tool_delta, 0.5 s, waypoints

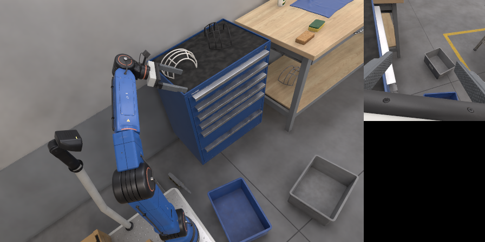R -140 698 820, 83 55 13, 17 -2 -99, 128. Camera 1855, -15 76 63, 98 20 0

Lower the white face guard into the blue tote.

R498344489513484495460
